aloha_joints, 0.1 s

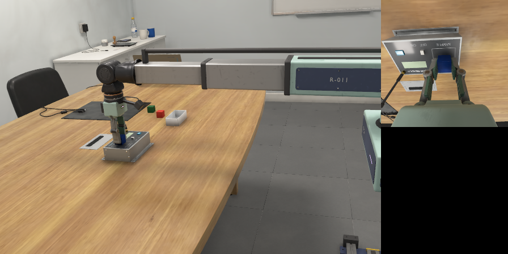R joints 1 91 218 202 0 -91 -1, 928 -19 77, 0 0 -100, 1 100 0, 28. Torso joints 555. Base. Camera 276 1104 551, 31 -89 -34, -95 -31 -7
[0.022, 1.581, 0.218, 0.202, 0.000, -1.585, -0.016, 0.29, 0.555, 0.000, 0.000, 0.000]

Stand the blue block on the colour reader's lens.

[0.021, 1.576, 0.217, 0.201, 0.001, -1.580, -0.015, 0.52, 0.555, 0.000, 0.000, 0.000]
